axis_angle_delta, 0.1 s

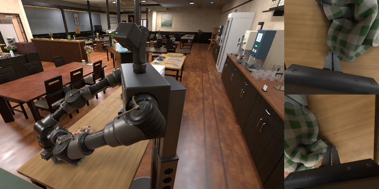R 604 -98 13, 1 0 -100, 56 83 0, 5. L 471 -53 13, 0 0 -100, -64 -77 0, 3. Base. Camera 161 645 841, -17 -88 -45, -98 19 0

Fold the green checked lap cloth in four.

right position: 0.0 0.0 -0.2; rotation: 0.55 0.76 0.34 0.1; gripper: 0.2
left position: 0.0 0.0 -0.3; rotation: 0.81 0.59 0.03 0.1; gripper: 0.1
base: 0.0 0.0 0.0
